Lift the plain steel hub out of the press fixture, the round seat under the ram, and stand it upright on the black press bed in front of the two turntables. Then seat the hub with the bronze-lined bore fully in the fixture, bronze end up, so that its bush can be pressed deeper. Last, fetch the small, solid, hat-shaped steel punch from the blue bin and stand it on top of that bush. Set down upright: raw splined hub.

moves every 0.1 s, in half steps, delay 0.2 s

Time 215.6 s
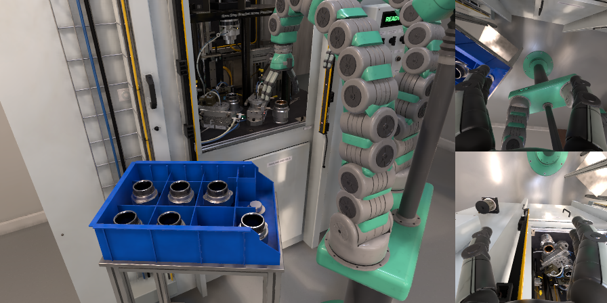C529 R618582594500600500415500447126t500425646i512574647m488574647e650518541 L546593529500600500584500554126t500575645i512426647m488426647e573523472

hold
R488504495501506502500t500506500i500494500m500494500 L488500491500496500500
R471508489503512505500t500512500i500489500m500489500 L469500476500490500500
R449510482502522508500t500511500i500489500m500489500 L443500458500482500500
R432512476502530512500t500509499i500490499m500490499 L425502446500476500500
R420516471505534513500t500507500i500489500m500489500 L413502438500472500500
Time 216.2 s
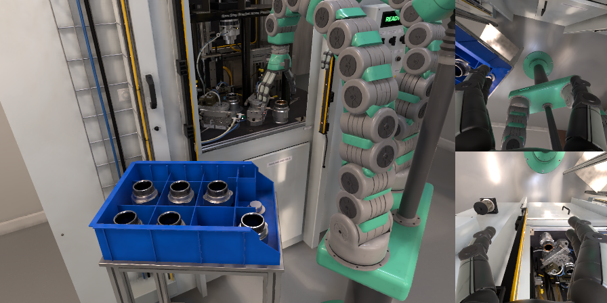C529 R614583593498600501412499452114t500434646i512565647m488565647e649518540 L542593526500600500581500558126t500575645i512426647m488426647e571523471

R416520468506536515500t500506500i500489500m500489500 L408502432500472500500
R417520470504536516500t500506500i500488500m500488500 L410500428498470501500
R417516473505536518500t500506500i500489500m500489500 L413500425498470501500
R419516476506536515500t500507500i500489500m500489500 L420500421498470501500
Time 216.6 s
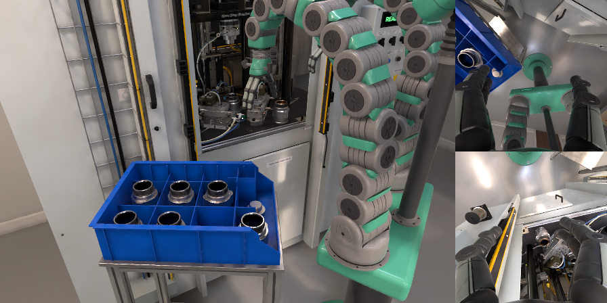C529 R598587587490599506404492475092t500443646i512552647m488552647e643519534 L524593513501600500569499573126t500575645i512426647m488426647e563523463

R420518483506538515500t500508500i500489500m500489500 L423500414498470501500
R421520493504538516500t500509500i500495500m500495500 L429500411499470503500e466502446
R421520502505536518500t500509500i500495500m500495500 L433502407499470503500
R424520507507536517500t500509500 L438502404500470500500
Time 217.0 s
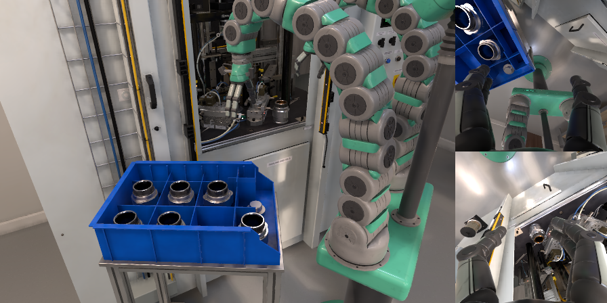C529 R581591584483598513402482501070t500451646i512539647m488539647e633521526 L508593496501600500551500586126t500575645i512426647m488426647e554523454

R426520515507536517500t500498500i500499500m500499500 L442500399498470501500
R429522525506538515500t500506499i500492499m500492499 L448500396498470501500
R431524533507538517500t500503500i500499500m500499500e438526491 L456502394498470501500
R434524538507538517500t500505500 L461500391498468501500
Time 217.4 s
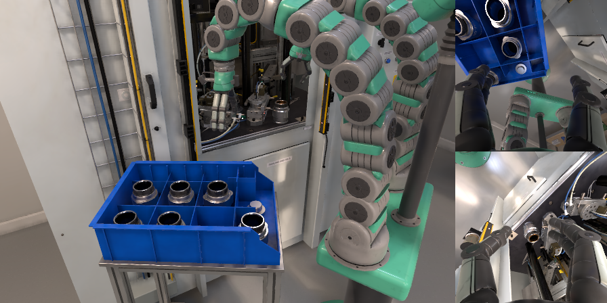C529 R565595586477595521407472525062t500457646i512536647m488536647e623524523 L495594476500600500532500595126t500575645i512426647m488426647e548524442

R434524546507536517500t500502500 L467498390498468501500
R435526552506536515500 L473498389498470501500
R437526560506536515500 L478500389498470501500
R437522564507536517500 L484500388498470501500
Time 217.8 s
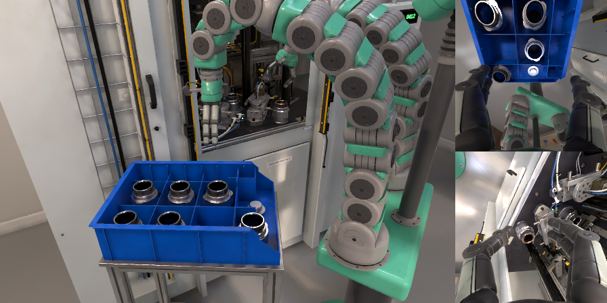C529 R551600595475592531420462547055t500462646i512535647m488535647e609530523 L488594453500600500509500600126t500575645i512426647m488426647e545524429

R435526565507538517500 L490500387500470500500
R437530564509538516500 L498500385500470500500e509506433
R437528564509536516500 L504500386497468499500e513508436
R437526564509536516500 L511500387497468499500
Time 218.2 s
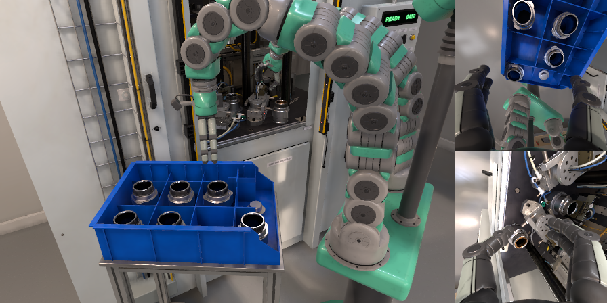C529 R538605608476588541439454565055t500463646i512535647m488535647e596537530 L485594429500600501488499599126t500575645i512426647m488426647e546525417

R442532564507536517500 L514500388497470499500
R443532566506532515500 L521500388498470501500
R444540569505528513500 L526500390498470501500
R445542574505518509500 L534500395498470501500
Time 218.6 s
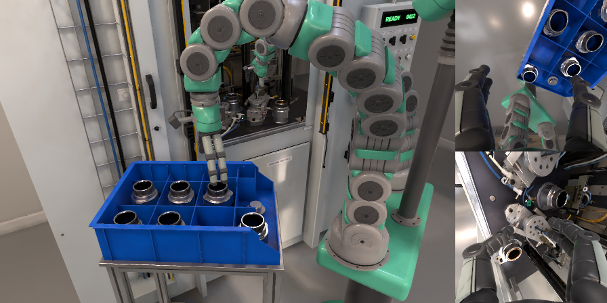C529 R527610620479584549460446574055t500463646i512535647m488535647e583547537 L487594409500600500469500595126t500575645i512426647m488426647e550526403

R445544578504508507500 L536500400499470498500
R451546582 L541500409499472498500
R456546574 L544500414499474498500
R462544569 L545500420498474501500
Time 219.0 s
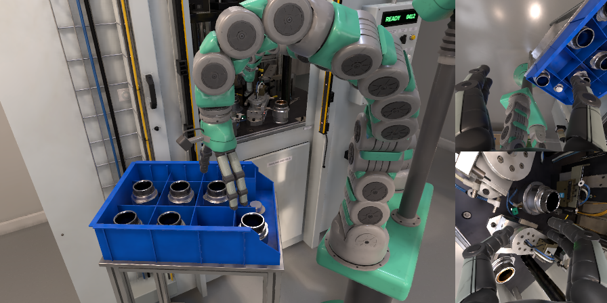C529 R514620637482582554474443578055t500463646i512535647m488535647e575558554 L495594384500600501447500585126t500575645i512426647m488426647e556527392

R463542566e483548582 L551500417498474501500
R465542565e478542572 L560500414499472498500
R471534550e479536553 L570500411499468498500
R483524535 L575500413499468498500
